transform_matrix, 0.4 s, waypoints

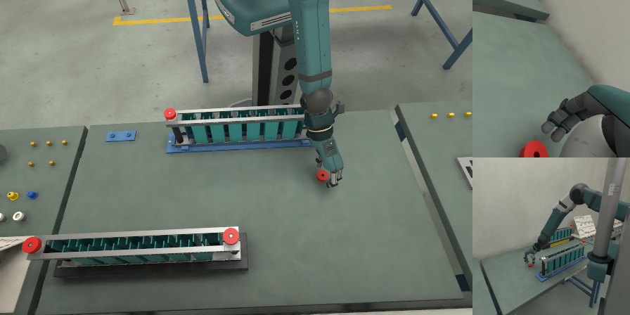R 65 644 38, 0 0 -100, 3 100 0, 43, tips 15 18 124, 24 76 125, 6 76 125. Base. Camera 421 900 773, -16 -48 -86, -93 38 -4
matrix: -0.999 0.034 -0.002 0.065 0.034 0.999 -0.001 0.644 0.002 -0.001 -1.000 0.038; gripper: 0.043; thumb: 0.015 0.018 0.124; index: 0.024 0.076 0.125; middle: 0.006 0.076 0.125
base: 0.000 0.000 0.000

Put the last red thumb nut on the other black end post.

matrix: -0.999 0.038 -0.003 0.067 0.038 0.999 0.000 0.643 0.003 0.000 -1.000 0.018
